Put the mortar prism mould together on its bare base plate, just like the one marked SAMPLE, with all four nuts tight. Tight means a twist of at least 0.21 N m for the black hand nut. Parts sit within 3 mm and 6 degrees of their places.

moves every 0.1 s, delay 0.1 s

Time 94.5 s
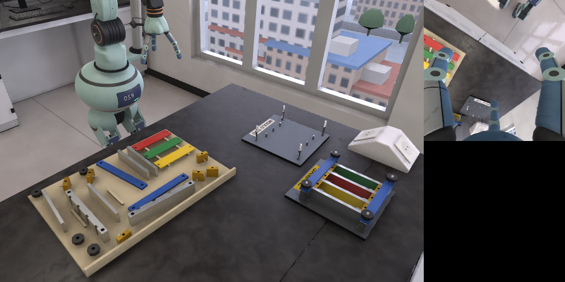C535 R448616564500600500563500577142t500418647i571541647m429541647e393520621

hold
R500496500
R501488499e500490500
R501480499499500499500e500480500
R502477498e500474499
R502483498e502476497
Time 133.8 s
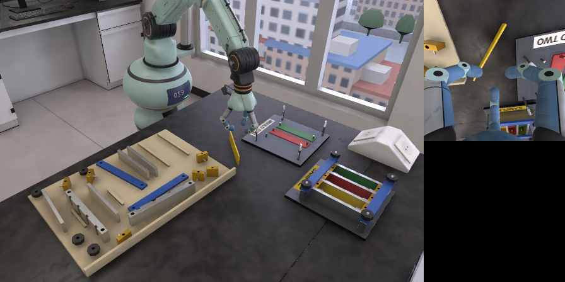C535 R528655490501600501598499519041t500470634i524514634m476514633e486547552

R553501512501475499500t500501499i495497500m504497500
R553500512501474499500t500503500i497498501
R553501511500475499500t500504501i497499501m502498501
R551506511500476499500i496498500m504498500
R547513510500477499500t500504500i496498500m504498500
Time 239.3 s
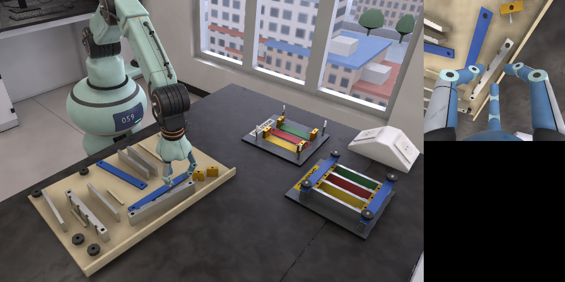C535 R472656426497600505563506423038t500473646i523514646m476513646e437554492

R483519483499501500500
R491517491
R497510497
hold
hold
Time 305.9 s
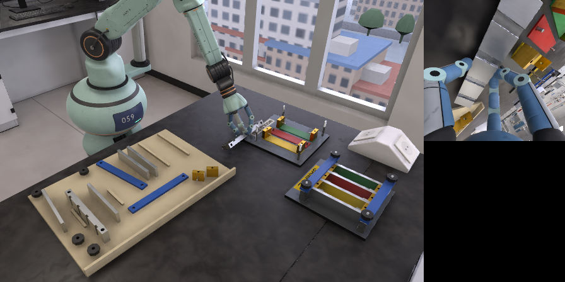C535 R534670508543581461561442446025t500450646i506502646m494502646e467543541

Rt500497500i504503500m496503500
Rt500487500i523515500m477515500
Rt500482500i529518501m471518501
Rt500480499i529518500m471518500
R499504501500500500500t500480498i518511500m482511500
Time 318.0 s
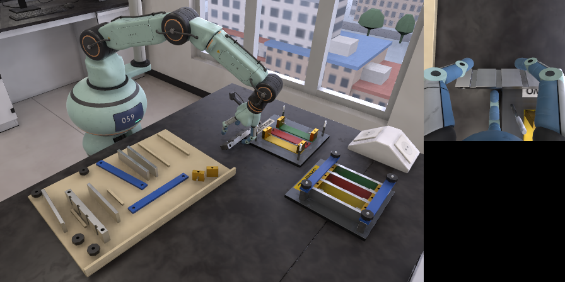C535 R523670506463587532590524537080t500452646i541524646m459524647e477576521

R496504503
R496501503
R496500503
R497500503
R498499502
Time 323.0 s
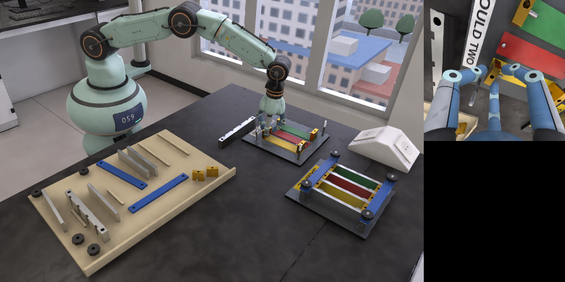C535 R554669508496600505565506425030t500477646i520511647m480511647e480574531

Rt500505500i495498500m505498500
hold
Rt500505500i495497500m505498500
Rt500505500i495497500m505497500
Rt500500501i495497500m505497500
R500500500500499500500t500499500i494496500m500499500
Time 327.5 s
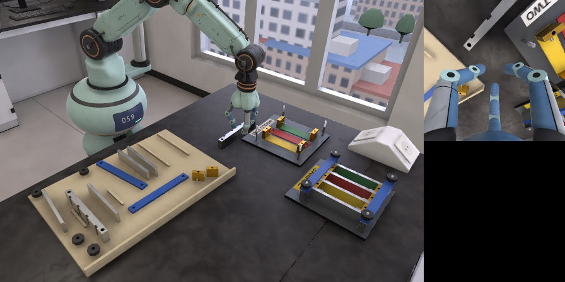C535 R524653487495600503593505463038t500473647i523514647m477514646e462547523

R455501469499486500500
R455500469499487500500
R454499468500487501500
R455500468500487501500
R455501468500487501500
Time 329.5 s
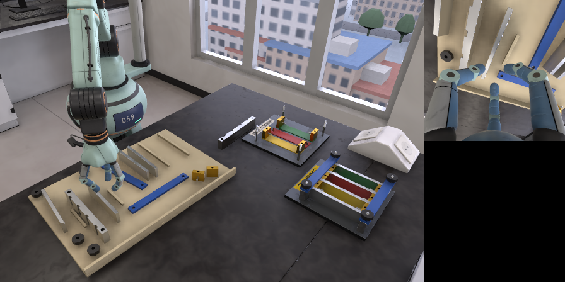C535 R424655418497600499580503560038t500473647i523514647m477514646e413544489

R476521483499493500500
R487519491499496500500
R495511497
hold
hold
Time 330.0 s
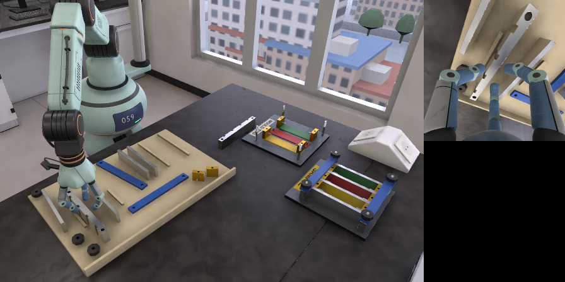C535 R412664410497600498572503569038t500473647i523514647m477514646e408552482

hold
R501504500
R501509501
R500512501
R500511500
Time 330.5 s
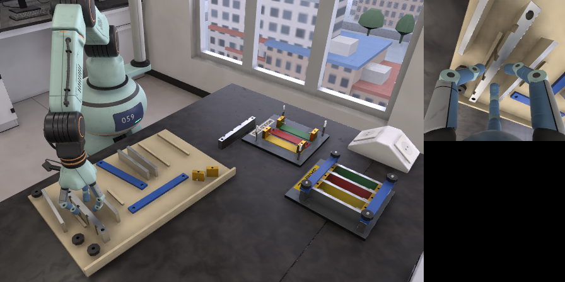C535 R412666410497600498572504569038t500473647i523514647m477514646e408553482

R500509500
R500507500
R500505500
R500504500
hold
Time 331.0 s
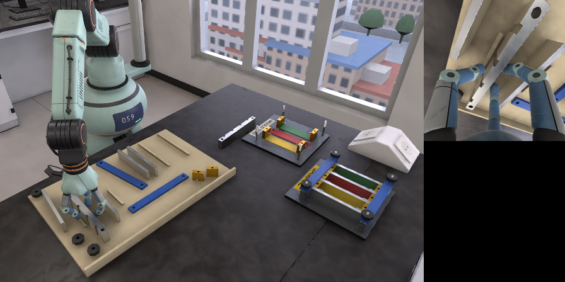C535 R412671410497600498572504569038t500473647i523514647m477514646e408556480

hold
Rt500506500i496497500m504498500
hold
Rt500506500i496497500m504498500
Rt500506500i495498500m504498500
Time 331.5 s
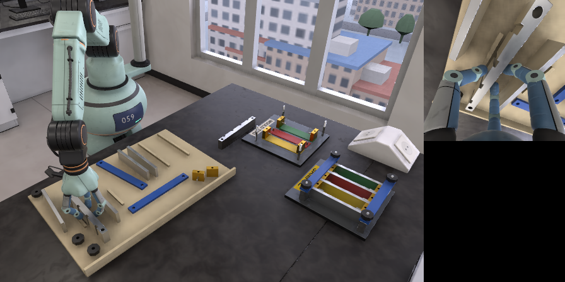C535 R412671410497600498572504569030t500478647i520511647m479512646e408556480

Rt500501499i495498500m504498500
Rt500500499i495497500m504497500
Ri495496500m500499500
Ri495496500m499500500
Ri494496499
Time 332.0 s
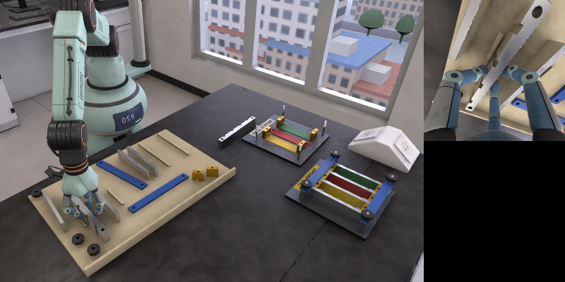C535 R412671410497600498572504569024t500478647i515510648m483510647e408556480

Ri494495499
R500500499i493495499
Ri494494499
Ri493493498
Rt500502499i496495497m502499499
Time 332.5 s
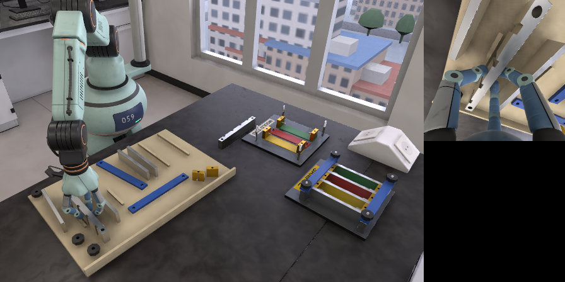C535 R413671410497600498572504569022t500478647i510509649m482511647e408556480

Rt500511496i485489490m512493494
Rt500519491i476483481m522487487
Rt500524487i471479475m526484482
Rt500524487i479480480m518486487
Rt500525486m517486487
Ri480480481m519486485
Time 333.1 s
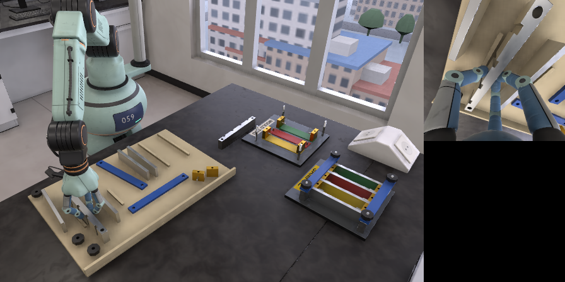C535 R412671410497600498572504569011t500480646i502508645m492508643e408556480

R500498500t500524487i480479481
R500497500
R500496499
R500494499i481478481
R500492500
R500489501
R500488501
R500484500
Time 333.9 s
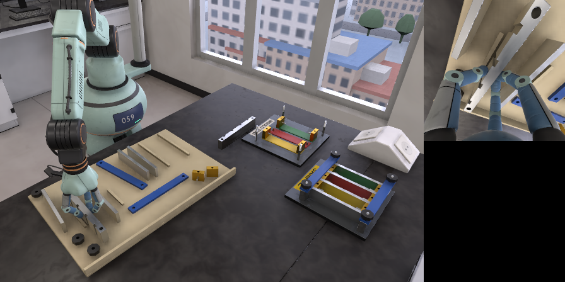C535 R412670410497600498572503569010t500479646i503507645m492508643e408555481

R500485500i482477481
R500487501
R500492501
hold
Rt499525486i483477482
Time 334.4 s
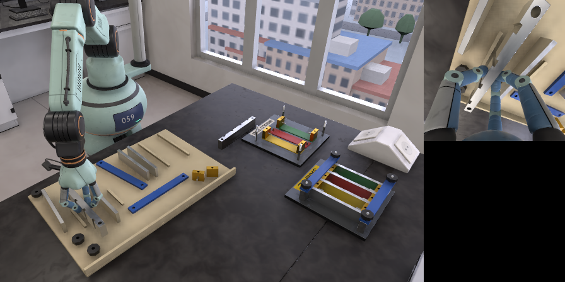C535 R413665410497600498572503569010t500479647i503507646m492507643e408552482

hold
R500495501
R500490501
R500483501t500524487i476481477
R502475502
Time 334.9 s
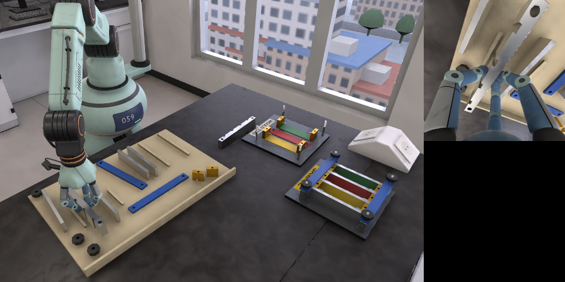C535 R413664410497600498572503569010t500479647i503507646m493507642e408552483

R506470505500498501500
R515471513500495501500
R524475520500492500500
R531480525500490500500
R534484527500489500500
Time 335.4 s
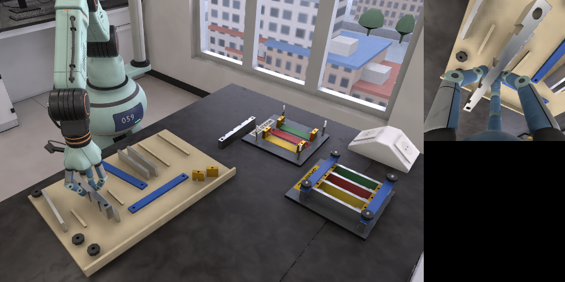C535 R419651415497600497567504574010t500479647i502507646m492507643e411543490

R534490527501488500500
R534493527501488500500
R535496528500488501500
R535496528500489500500
R535496528500489500500
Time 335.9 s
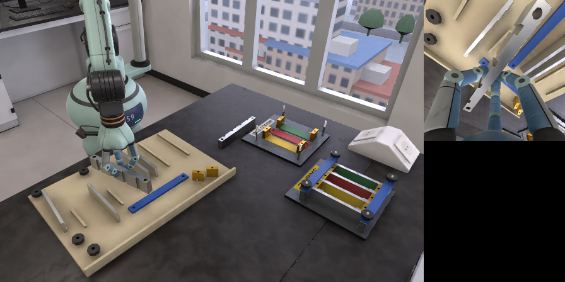C535 R438648430497600497549504587010t500479647i502507646m492507643e419535499

R535496528500488500500
R534496528500488500500
R534497528501489500500
R534497527501489500500
R535496527500488500500
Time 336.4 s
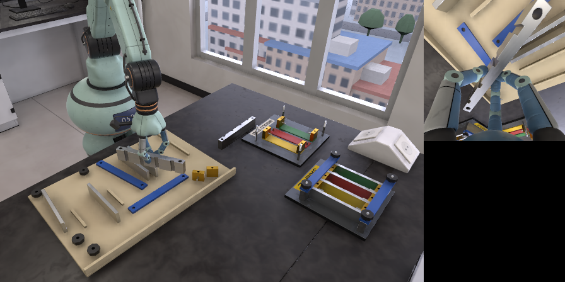C535 R457648445497600497529504596010t500479647i502507646m492507643e427532507

R534496528500488500500i478480478
R534496528500489500500
R535496528500489500500
R535497528500488500500
R534497527500488499500
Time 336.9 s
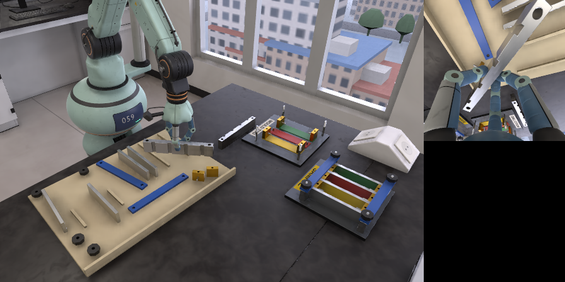C535 R476648460497600497507504600010t500479647i502507646m492507643e435531514

R534496527500489499500
R535496528500489500500
R534497528500488500500
R534497527500488500500
R535496528500488500500
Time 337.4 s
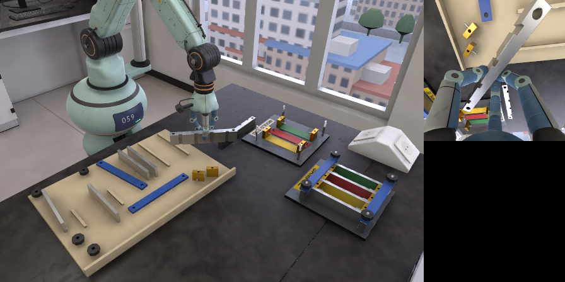C535 R495648474498600496485504599010t500479647i502507646m492507643e444532521

R534496528500489500500
R534497528500489499500
R534496527500489499500
R534496527500488500500
R534497528500488500500
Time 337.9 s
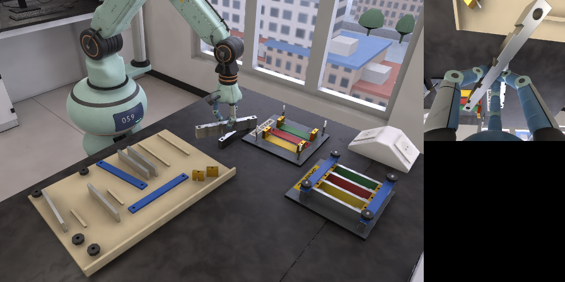C535 R514648489499600496464503593010t500479647i502507646m492507643e453536527

R534497527500489499500
R535496528500489499500
R534496527500489500500
R533496527500488500500
R534497528500488499500
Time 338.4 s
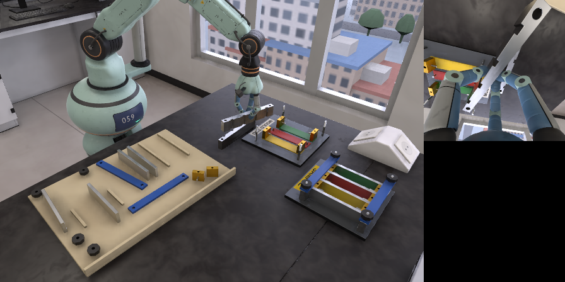C535 R534648504499600496444503583010t500479647i502507646m492507643e464543534

R533497527500489499500
R532498526500489499500
R528499522500490499500
R523501518500492500500
R516504513500495500500
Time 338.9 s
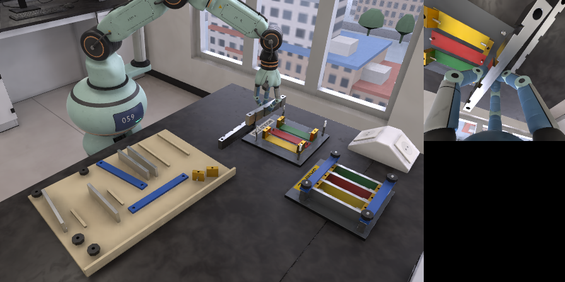C535 R552648518500600496428503569010t500479647i502507646m492507643e474553540

R510505508499497499500
R504502504
hold
Ri479479478m518487486
hold
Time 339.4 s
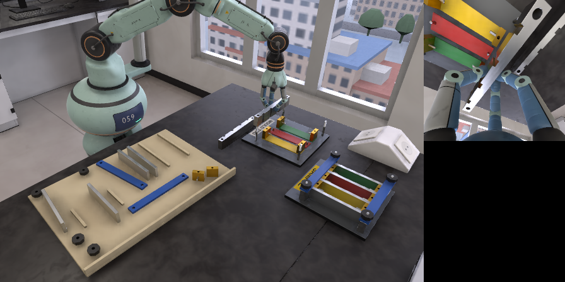C535 R557652522500600495424503565010t500479647i502507646m492507643e477559542

hold
hold
R499497500500498499500
R498499500500497498500
hold
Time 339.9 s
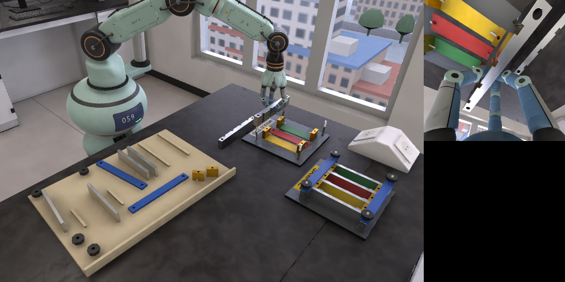C535 R557652522501600496423503564010t500479647i502507646m492507643e477558542

R499498500
R500499500
R500500500
R499499500
R499499500
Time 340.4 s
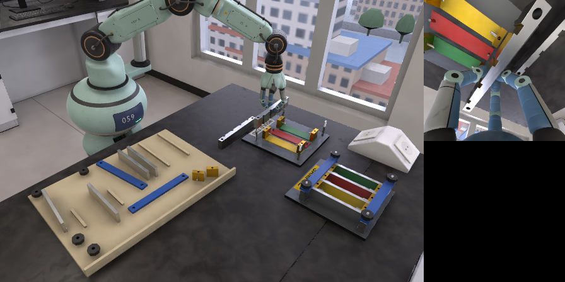C535 R557653522502600496422504563010t500479647i503507646m492507643e477558542

hold
hold
hold
hold
hold
R499496501
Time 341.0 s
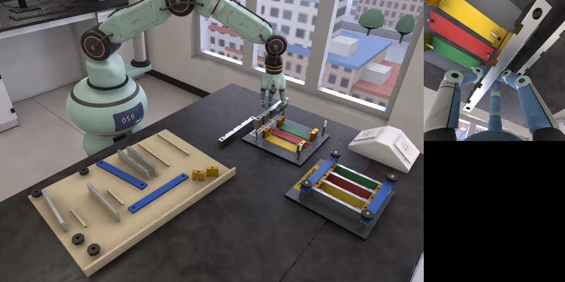C535 R557654522502600496422504563010t500479647i503507646m492507643e477559542

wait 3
R499498500
R499501501
R498504501500500501500
R499505501
R499506501
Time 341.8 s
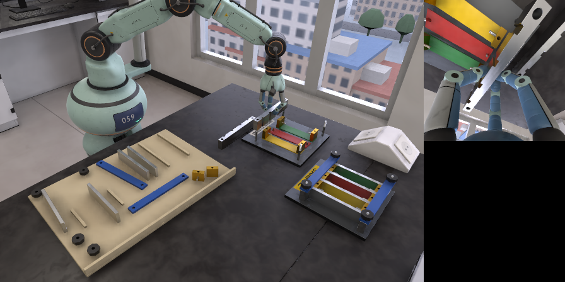C535 R556656522501600496422504563010t500479647i503507646m492507643e478560542

R498506501
R498507501
R499508501
R499508501
R499507501i480479479
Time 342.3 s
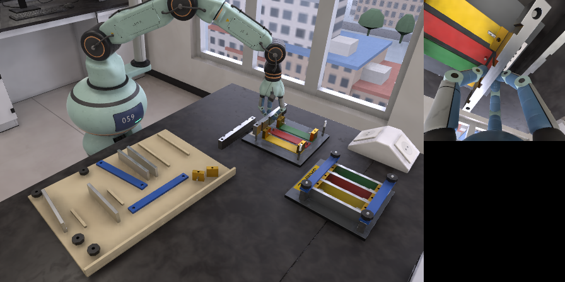C535 R556662522501600496422503563010t500479647i503507645m492507642e479562542

R498507501
R498507501
R499505501
R499504501
R499502501
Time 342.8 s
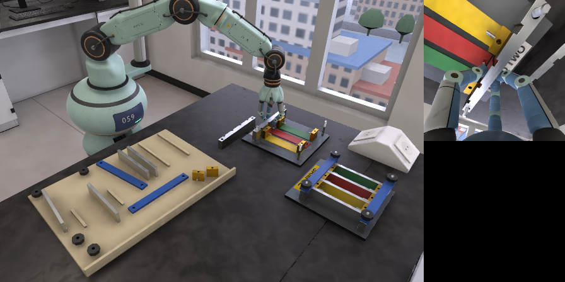C535 R556667522501600496422503563010t500479647i503506645m492507642e480565541

R499501501
R499500501
R499499501
hold
hold
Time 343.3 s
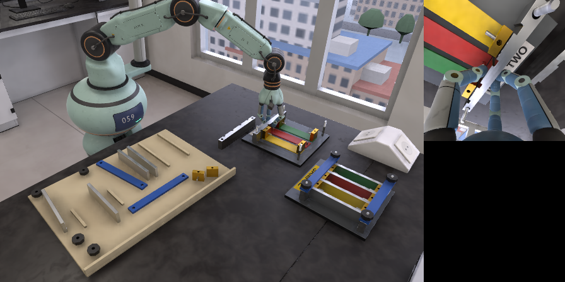C535 R556670523501600496423504563010t500479647i503506645m492507642e481567541

R499501500501500500500t500513494i488489491m510493494
Rt500501500i499500500m501500500
Rt500498500i502501500m498501500
Rt500496500i504502500m497502500
Rt500494499i512505500m493503501
R499500500t500494499i516506500m491504502
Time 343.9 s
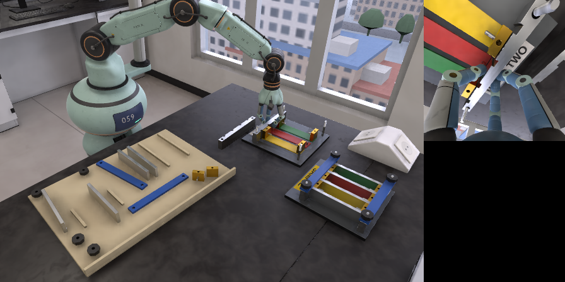C535 R556670523501600497423503563015t500475647i505508646m490508643e481567541

Rt500498500i514504501m491503503
Rt500504500m494502502
hold
Rm498501501
Ri501500500m498501501
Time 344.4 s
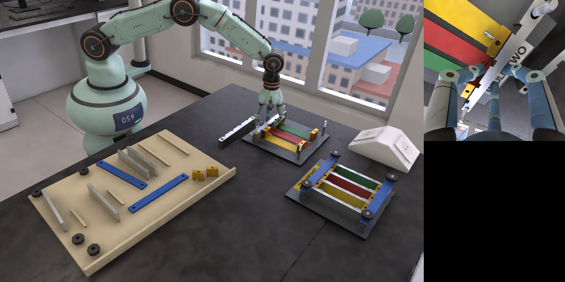C535 R556670523501600497422503563033t500474647i521513647m480512646e481567541

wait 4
R501500500t500501500
hold
hold
hold
R500492500
R500482500
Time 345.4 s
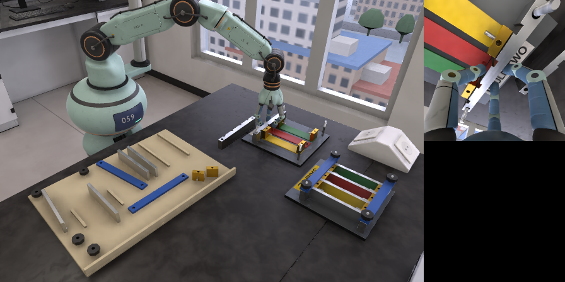C535 R556670523501600497423503563034t500475647i521513647m479513647e481567541

R500470500
R498463498500501501500t500501500i499499500m501499500
R487469485500506500500t500505499i494496498m506496498
R476481471500511500500t500503500i497498500m503498500
R470491463500514500500t500506498i493496497m507496497
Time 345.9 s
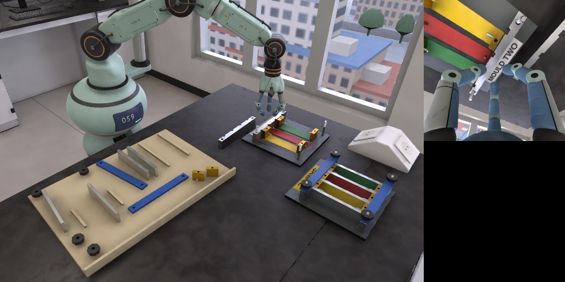C535 R554655520501600496425503566031t500477646i520512646m480512646e476558540

R468497461501515500500t500499500i501500500m499501500
R468500461501515500500t500499501i501501501m499501501
R467500461500515501500t500498501
R468500462500515501500
R467500461500515500500
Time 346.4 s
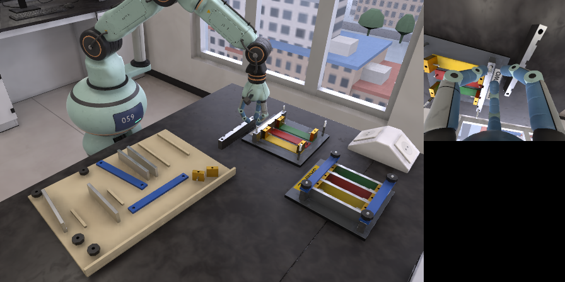C535 R536653499501600497446503584027t500478647i518511646m482511646e466548530

R468500461500515500500
R467500461500515500500
R468500461500515500500
R468501461500515500500
R468505461500515500500
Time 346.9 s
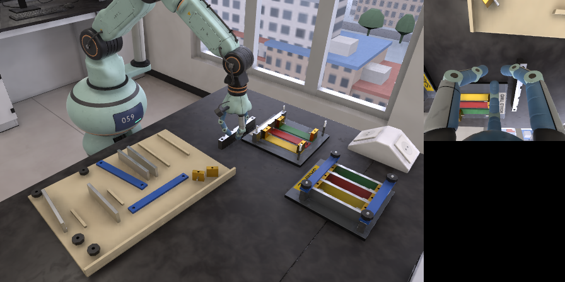C535 R518653478500600498472502596027t500479646i518511647m482511647e457544520

R468509462500515501500
R472515467500513501500
R477519472499510500500
R484519481499507500500
R491517490499504500500
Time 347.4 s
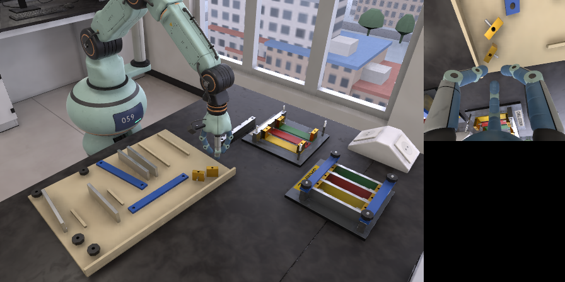C535 R503659459500600498498502600027t500478646i518511647m482511647e452547509

R497510497
hold
R500500500500500500500
hold
hold
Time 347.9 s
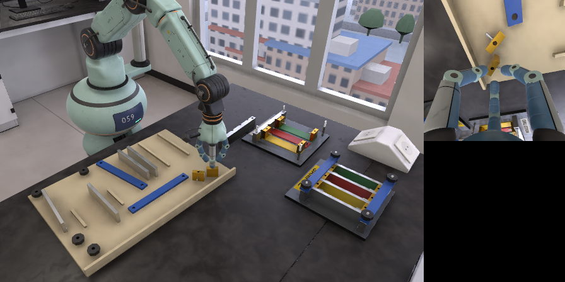C535 R500664456500600497501503600027t500478646i518511647m482511647e452549507

R501503500
R501507500
R500509500
R500509500
R500508500
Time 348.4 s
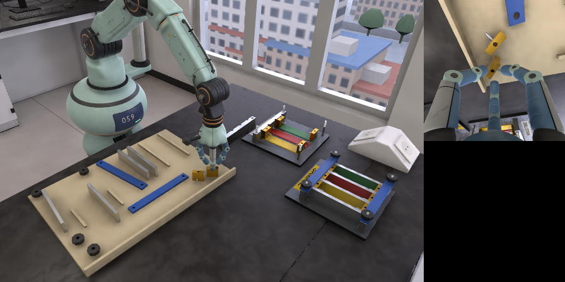C535 R500667456500600497501503600027t500478646i518511647m482511647e452551506

R500506500
R500504500
R500503500
hold
hold
